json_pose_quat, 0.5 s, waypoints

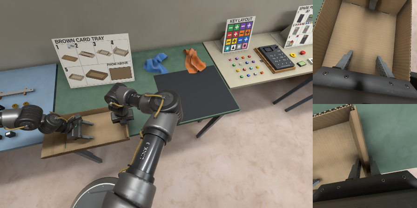R 514 -254 801, 0 1 -100, 12 -99 -1, 25. L 486 -66 798, 6 -56 -83, -99 -10 0, 69. Base. Camera 185 -363 1606, 47 -9 -88, -12 -99 4
{"right": {"position": [0.514, -0.254, 0.801], "rotation": [0.007, -0.998, -0.060, 0.001], "gripper": 0.025}, "left": {"position": [0.486, -0.066, 0.798], "rotation": [0.196, 0.710, -0.640, 0.218], "gripper": 0.069}, "base": [0.000, 0.000, 0.000]}

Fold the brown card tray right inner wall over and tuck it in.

{"right": {"position": [0.516, -0.261, 0.801], "rotation": [0.001, -0.998, -0.060, 0.002], "gripper": 0.009}, "left": {"position": [0.485, -0.065, 0.791], "rotation": [0.194, 0.712, -0.641, 0.214], "gripper": 0.070}}
